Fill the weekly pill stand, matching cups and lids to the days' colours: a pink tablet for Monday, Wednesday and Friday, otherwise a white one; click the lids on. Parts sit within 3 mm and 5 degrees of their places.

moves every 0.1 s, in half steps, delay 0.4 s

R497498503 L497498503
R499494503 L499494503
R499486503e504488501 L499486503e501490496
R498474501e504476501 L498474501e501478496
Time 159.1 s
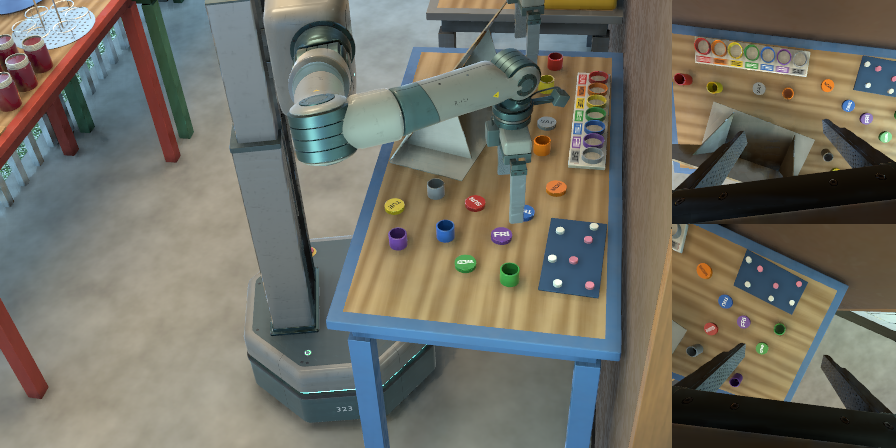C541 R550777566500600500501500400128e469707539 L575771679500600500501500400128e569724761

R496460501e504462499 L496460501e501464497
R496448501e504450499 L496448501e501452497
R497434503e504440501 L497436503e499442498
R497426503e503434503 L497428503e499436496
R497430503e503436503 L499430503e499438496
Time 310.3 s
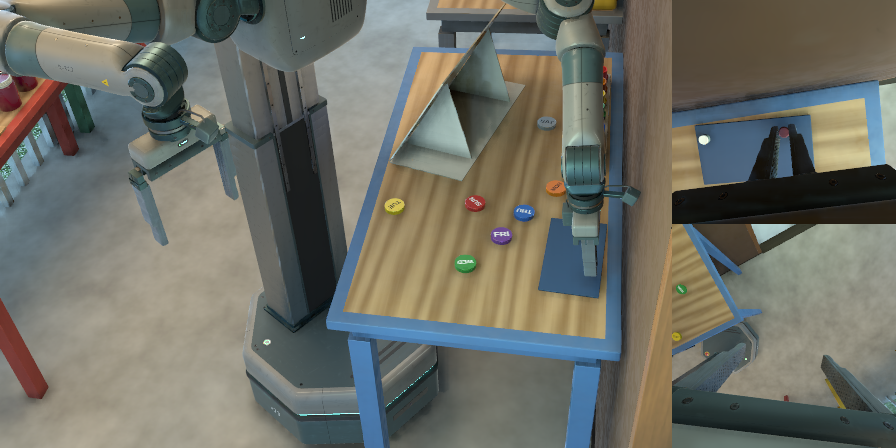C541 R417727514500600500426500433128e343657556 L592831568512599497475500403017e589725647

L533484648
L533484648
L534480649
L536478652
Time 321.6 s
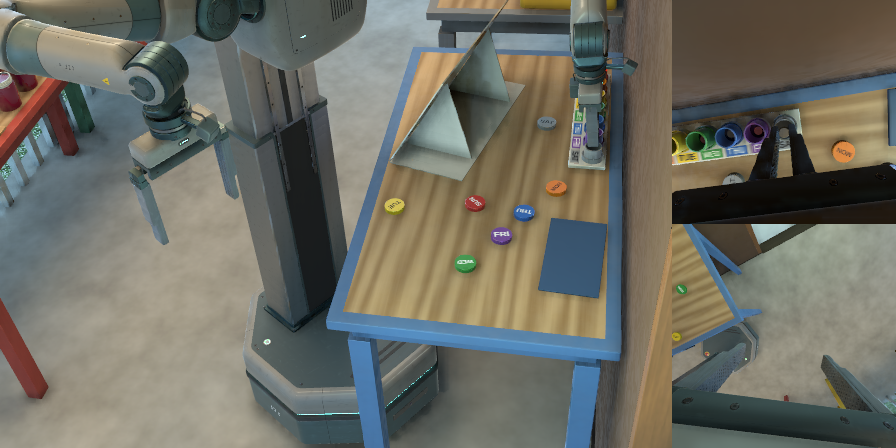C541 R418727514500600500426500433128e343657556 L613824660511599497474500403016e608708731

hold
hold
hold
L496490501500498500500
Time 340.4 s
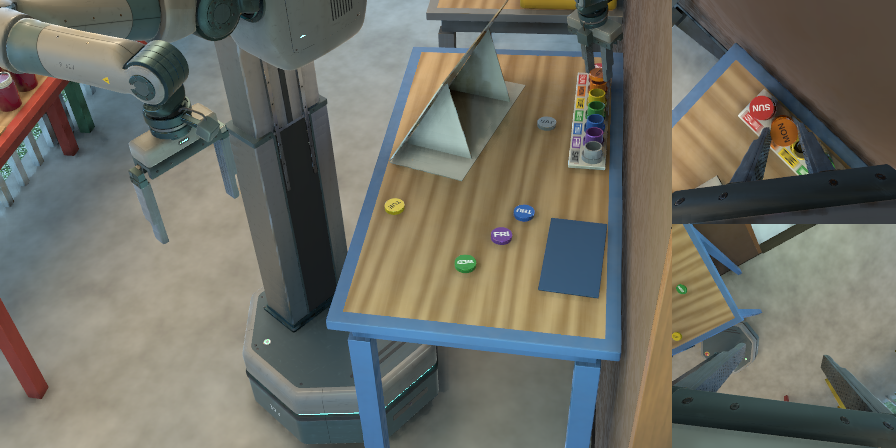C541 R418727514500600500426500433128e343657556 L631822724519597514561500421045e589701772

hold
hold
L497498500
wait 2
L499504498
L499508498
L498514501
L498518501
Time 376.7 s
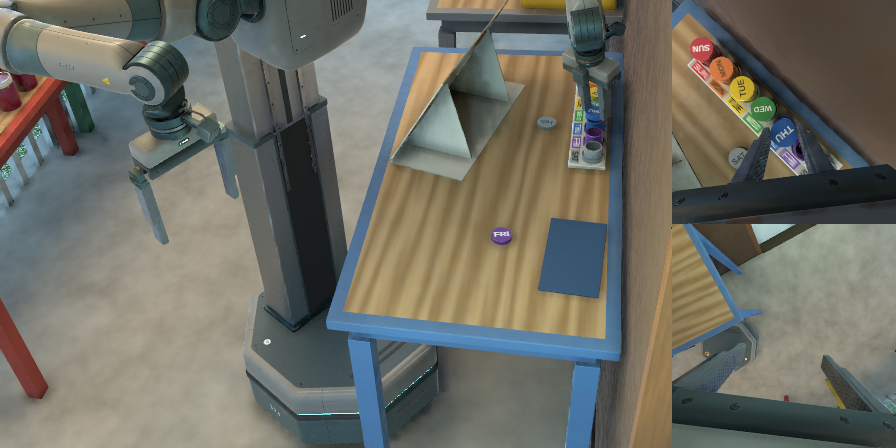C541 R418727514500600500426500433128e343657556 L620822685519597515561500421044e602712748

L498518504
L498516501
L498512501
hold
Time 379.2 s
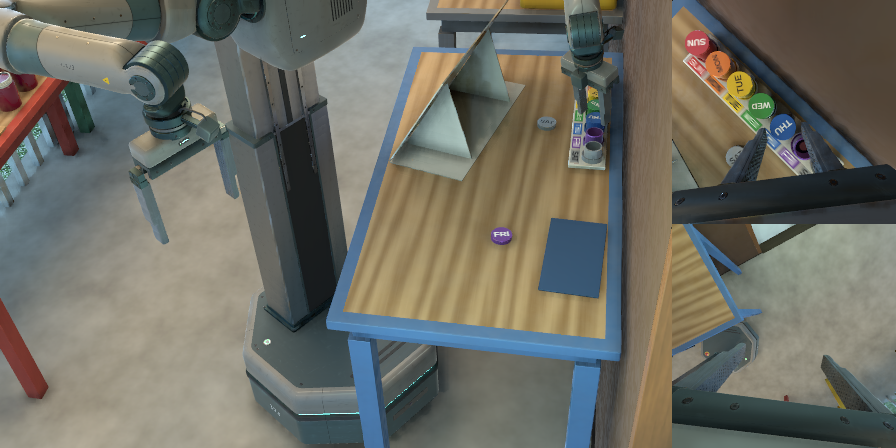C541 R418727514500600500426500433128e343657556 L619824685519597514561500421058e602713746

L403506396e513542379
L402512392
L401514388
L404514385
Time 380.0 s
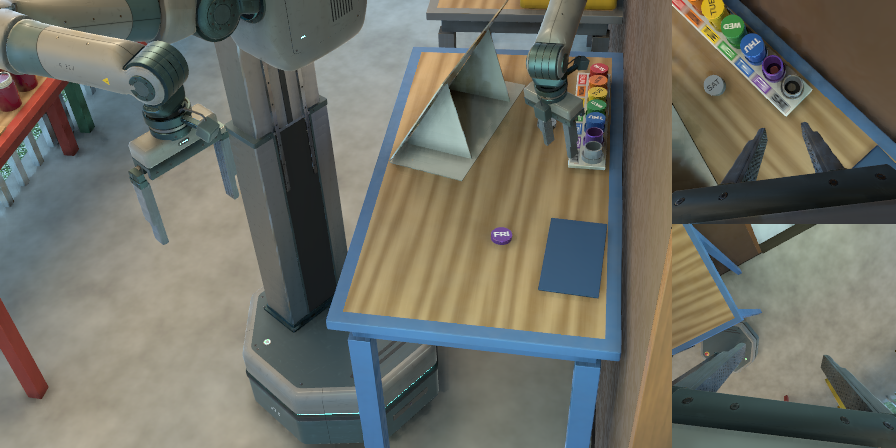C541 R418727514500600500426500433128e343657556 L591821651519597514561500421058e607724714

L408512394
L404516392
L403520394
L411524400
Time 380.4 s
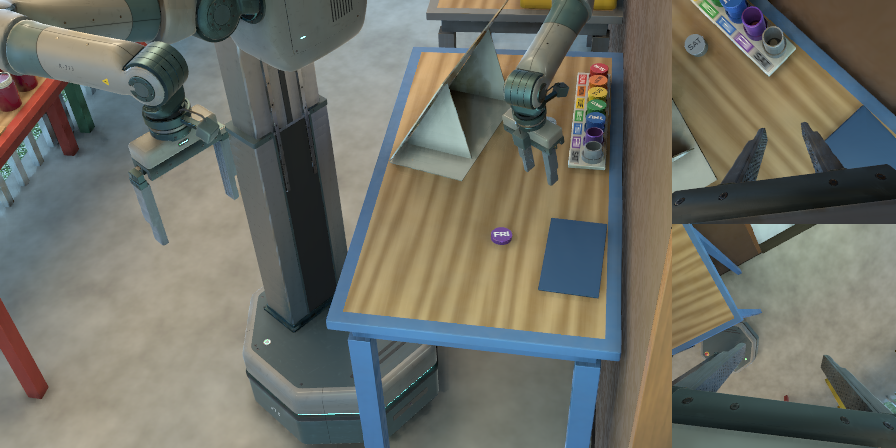C541 R417727514500600500426500433128e343657556 L577824632519597515561500421058e604732693

L425526414
L447528440
L468528465
L484520484
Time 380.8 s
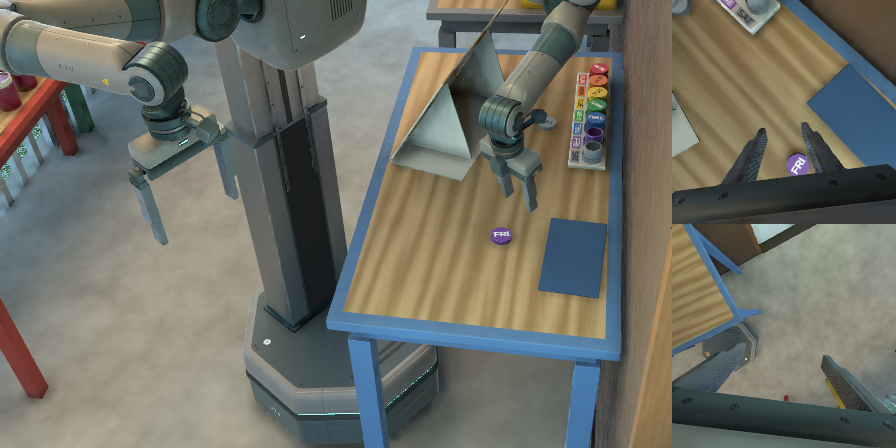C541 R417727514500600500426500433128e343657556 L562826615519597515561500421058e596738672

hold
hold
hold
hold
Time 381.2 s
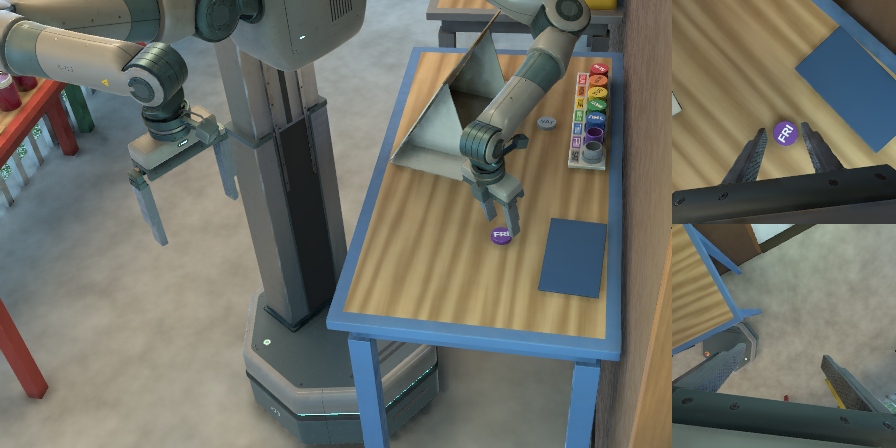C541 R417727514500600500426500433128e343657556 L553830604519597515561500421058e588742659

L500508503
L500516503
L500522503
L500520503
L500516503
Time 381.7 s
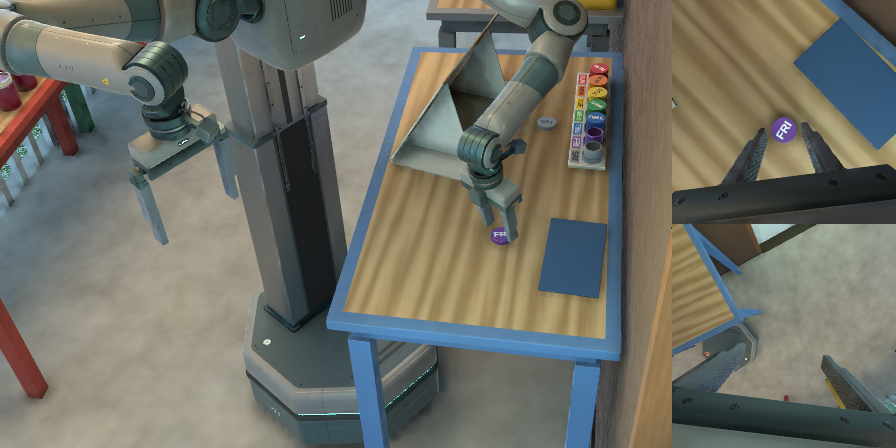C541 R417727514500600500426500433128e343657556 L551832602519597514561500421058e587743658

hold
hold
hold
L500500503500500500477
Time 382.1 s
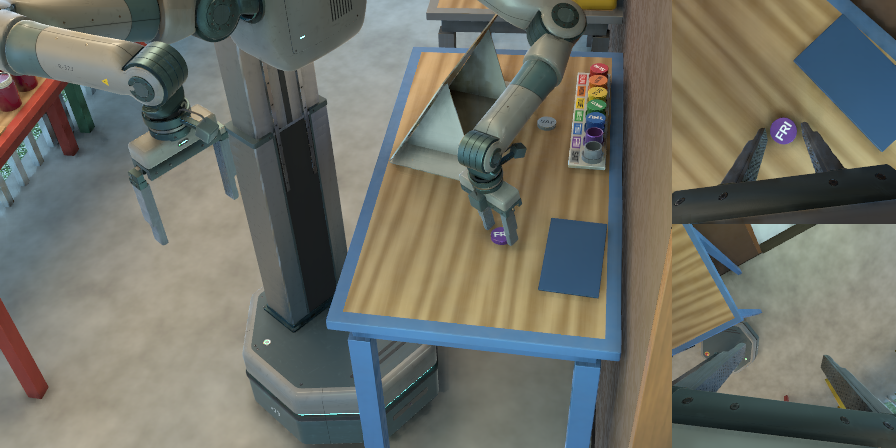C541 R417727514500600500426500433128e343657556 L551835602519597514561500421058e586745658

L503498503
hold
hold
hold
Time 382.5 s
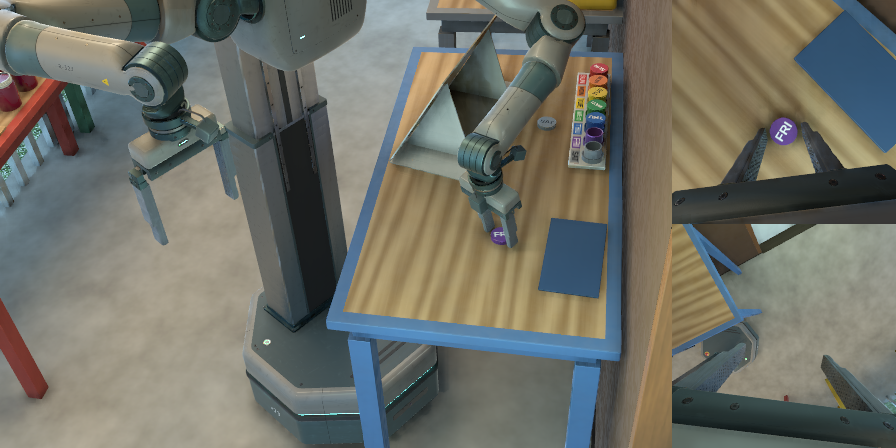C541 R417727514500600500426500433128e343657556 L551837602519597514561500421058e586745659

L500498503
hold
hold
hold
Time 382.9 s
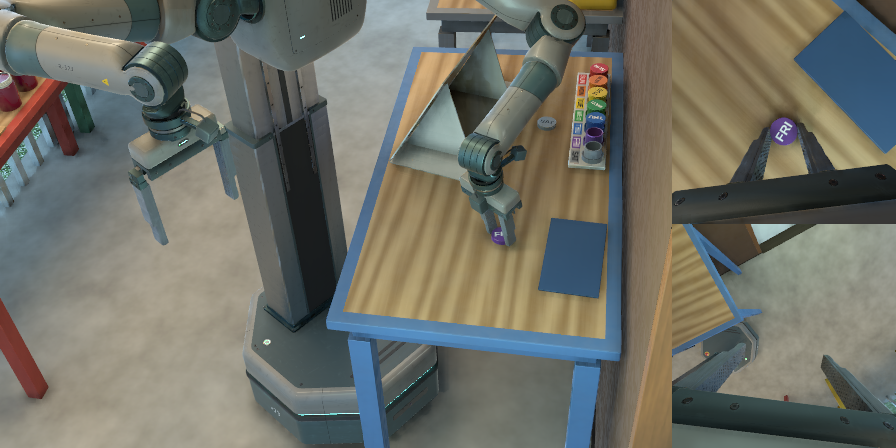C541 R417727514500600500426500433128e343657556 L552837602519597514561500421045e586745659

hold
L501498504
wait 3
L501490504
L505480509
L519470526
L536464546
L559462570
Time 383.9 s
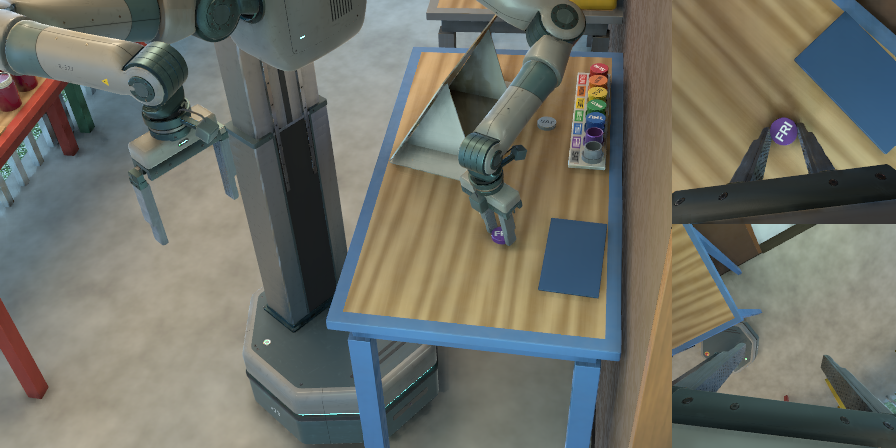C541 R417727514500600500426500433128e343657556 L552837602519597514561500421045e586745659

L579462588
L589466600
L594472606
L596474605
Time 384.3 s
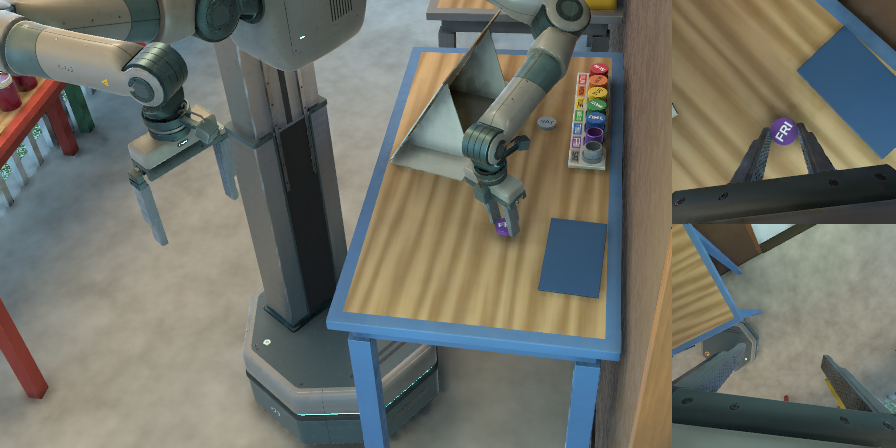C541 R417727514500600500426500433128e343657556 L555832607519597514561500421045e589743662

L597472604
L599472605
L596472608
L595476611e525448626
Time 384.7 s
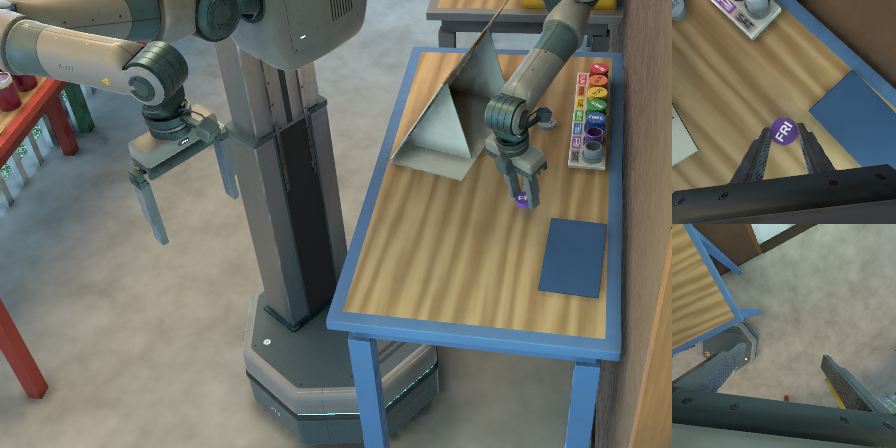C541 R418727514500600500426500433128e343657556 L567828620519597514561500420045e599737678

L594478612e518446624
L594480609
L596482608
L597488606
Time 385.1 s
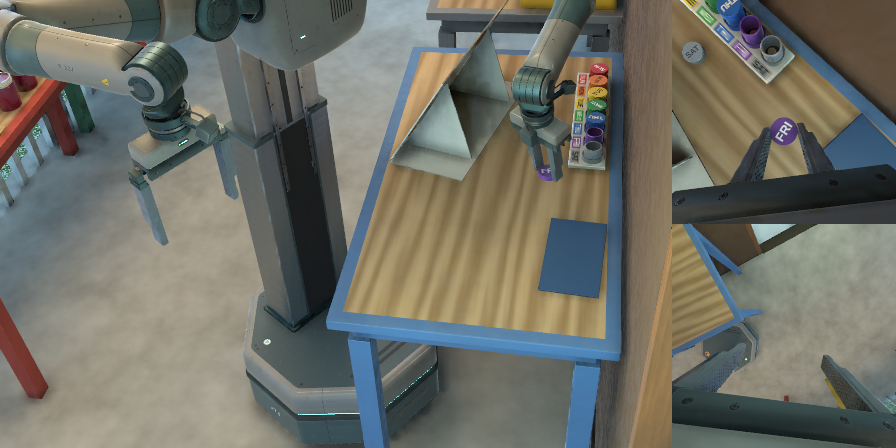C541 R417727514500600500426500433128e343657556 L584823638519597514561500420045e605730699

L597492604
L590498594
L578502583
L556510560
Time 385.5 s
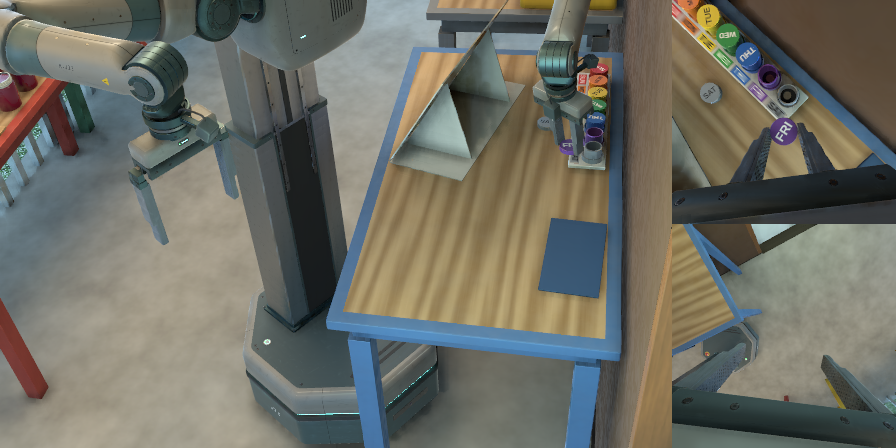C541 R418727514500600500426500433128e343657556 L597820653518597514561500421045e607721719

L535514539
L518512519
hold
hold
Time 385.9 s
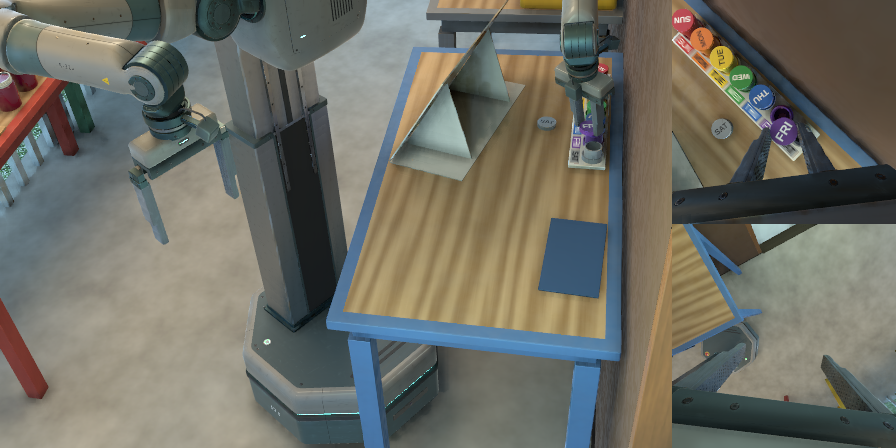C541 R418727514500600500426500433128e343657556 L612820668518597514561500421045e605716735

L500500503
hold
hold
L498504501
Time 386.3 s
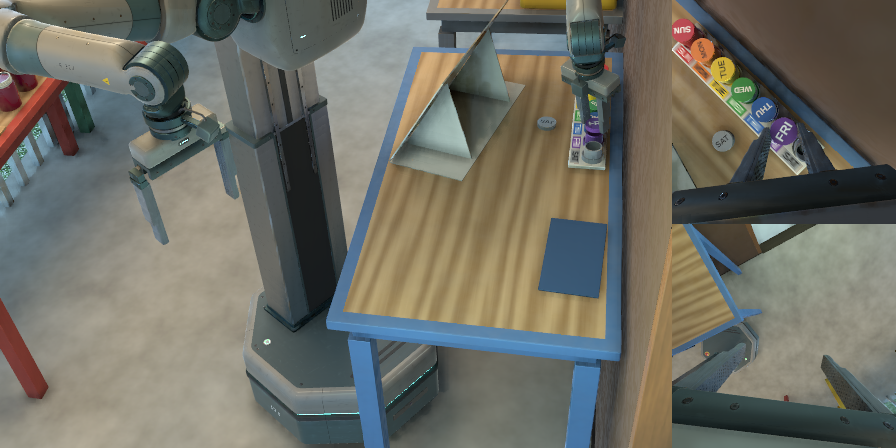C541 R418727514500600500426500433128e343657556 L617822673519597514561500421045e605716738

L497508500
L494514500
L496516501
L497518503
L498520501
L498520501
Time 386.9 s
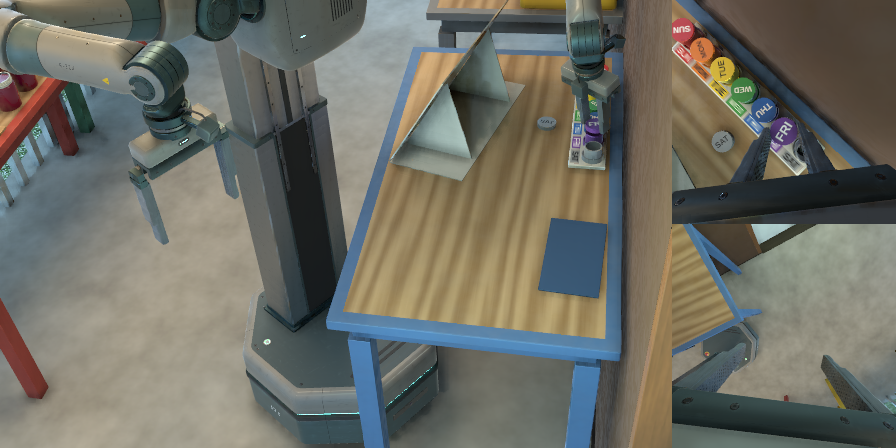C541 R418727514500600500426500433128e343657556 L617823673519597514561500421045e605716738

L497518500
L498514501
L497510503
L498506504e502498493
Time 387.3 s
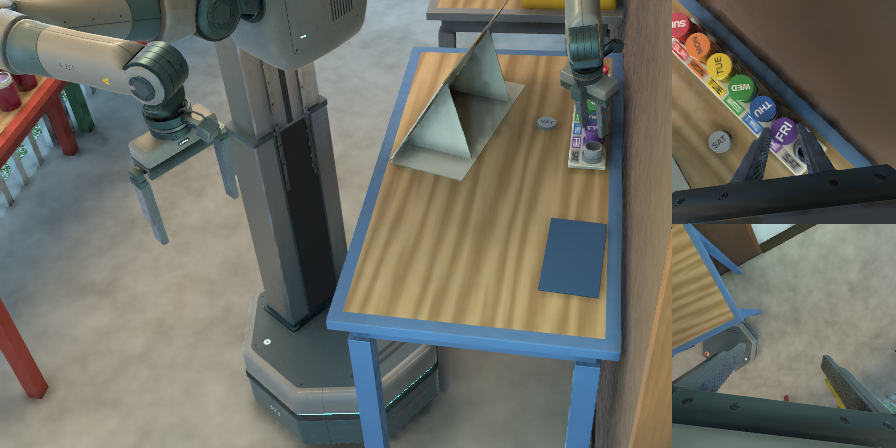C541 R418727514500600500426500433128e343657556 L616826673519597514561500421045e604717737

L498500504498500501515
L500498503500500503514
hold
L498494501500500500500
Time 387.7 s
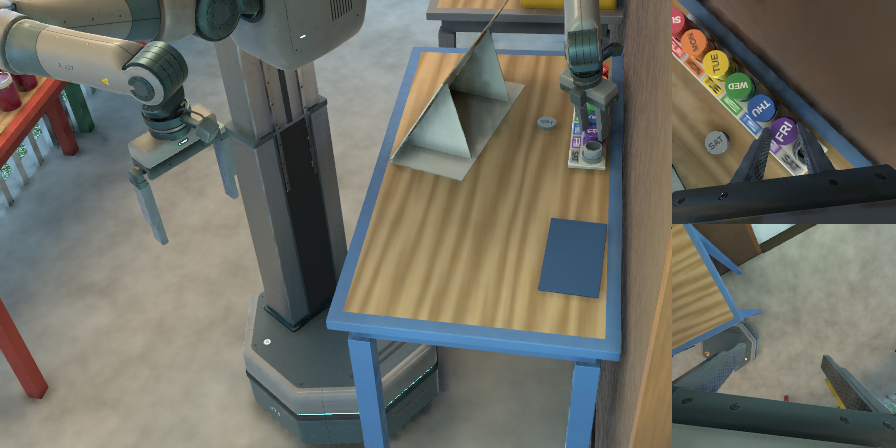C541 R417727514500600500426500433128e343657556 L616827673519597514561500421045e605718736

L498496501
hold
hold
hold
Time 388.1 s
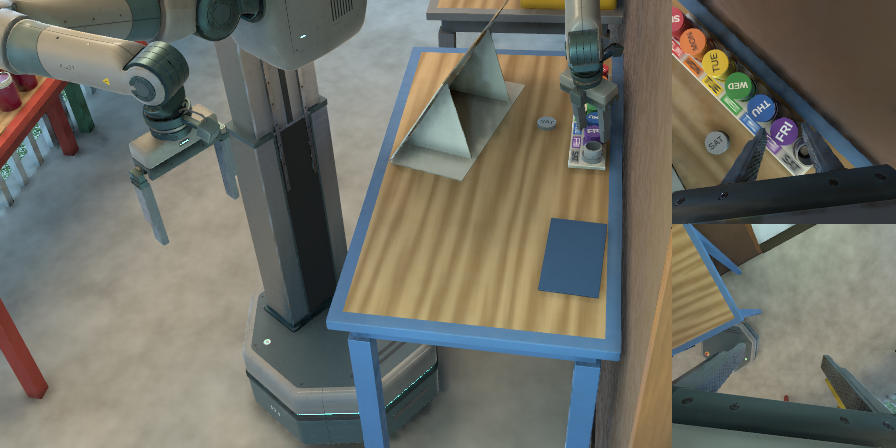C541 R418727514500600500426500433128e343657556 L616828673518597514561500421059e605718736

hold
hold
L497486503
L494472505
L486462514
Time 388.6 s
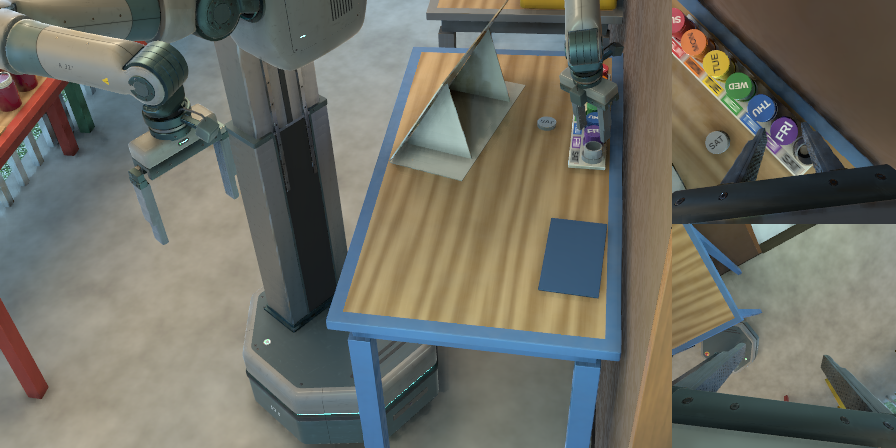C541 R418727514500600500426500433128e343657556 L616827673519597514561500421059e605717736

L475460529
L455472559
L436488585
L419510602
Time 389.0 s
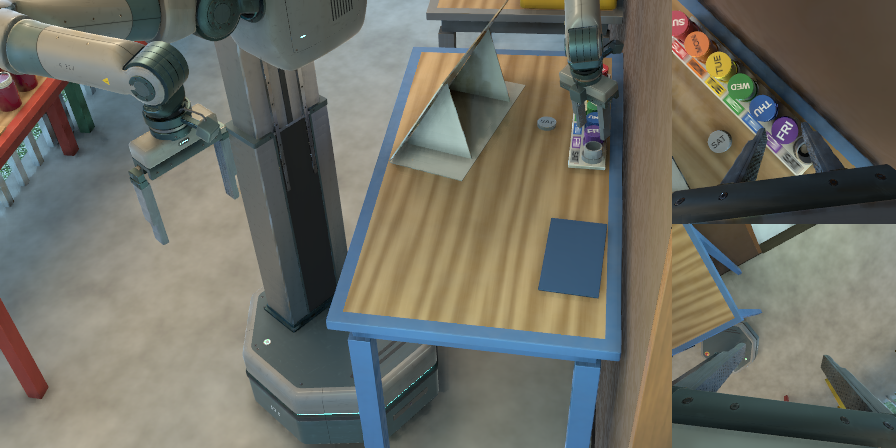C541 R418727514500600500426500433128e343657556 L616826673519597514561500421059e605717737

L413528604
L419544594
L433552579
L456550553
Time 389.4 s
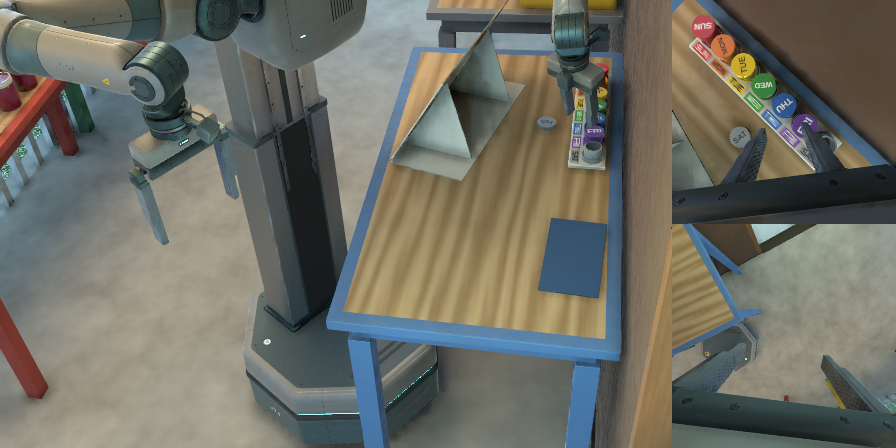C541 R418727514500600500426500433128e343657556 L609821682519597514561500420059e603714745

L475542532
L489528515
hold
hold
